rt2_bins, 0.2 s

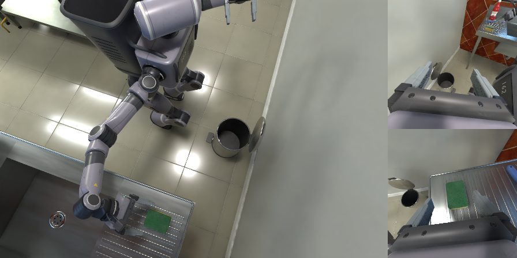R 257 -758 953, 71 -1 -71, 0 -100 1, 94. L 356 91 1078, 39 -79 -47, -92 -38 -11, 94. Camera 387 -614 1742, -8 28 -96, 94 33 1

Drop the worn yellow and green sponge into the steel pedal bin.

0 141 123 111 128 128 128 0 128 128 128 128 128 128 0
